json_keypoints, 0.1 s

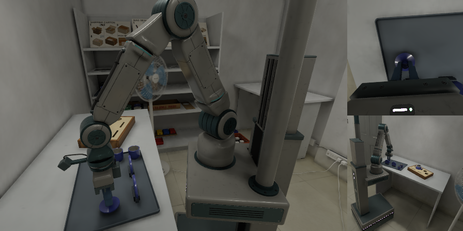R 401 243 822, 0 0 -100, 45 -89 0, 17. Base. Camera 164 627 1244, 9 -93 -36, -100 -9 -1
{"arm": {"points": [401.6, 242.6, 942.2, 393.2, 259.0, 822.2, 409.6, 226.3, 822.2]}, "base": [0.0, 0.0, 0.000]}

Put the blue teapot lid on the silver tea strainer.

{"arm": {"points": [412.6, 220.0, 964.1, 408.1, 229.2, 844.1, 417.0, 211.4, 844.1]}, "base": [0.2, 0.0, 0.000]}
